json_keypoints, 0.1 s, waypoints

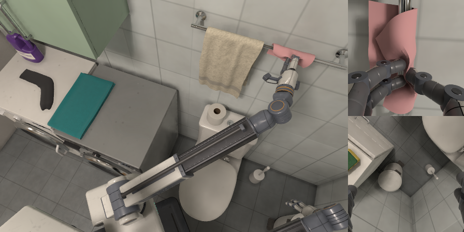R 683 -170 1146, 0 0 -100, 0 100 0, 126, tips 0 -75 146, 12 74 147, -12 74 147. L 839 354 1480, 70 71 -4, 3 2 100, 0, tips 0 7 142, 12 -8 145, -12 -7 144. Camera 221 -28 2214, 14 41 -90, 92 -38 -3
{"right": {"points": [683.5, -170.4, 1266.3, 683.3, -243.4, 1146.3, 683.3, -97.3, 1146.3], "thumb": [0.0, -74.9, 145.6], "index": [11.5, 73.6, 146.7], "middle": [-11.5, 73.6, 146.7]}, "left": {"points": [754.7, 268.8, 1484.7, 839.4, 354.1, 1490.4, 838.9, 353.6, 1470.4], "thumb": [0.0, 6.7, 142.1], "index": [11.5, -8.1, 144.6], "middle": [-11.5, -6.6, 144.0]}}

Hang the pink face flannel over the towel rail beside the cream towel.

{"right": {"points": [682.9, -169.7, 1266.7, 682.8, -242.8, 1146.7, 682.8, -96.7, 1146.7]}, "left": {"points": [757.9, 271.5, 1472.0, 842.5, 356.9, 1478.7, 842.1, 356.5, 1458.7], "thumb": [0.0, -14.4, 128.8], "index": [11.5, 11.8, 134.7], "middle": [-11.5, 10.5, 134.9]}}
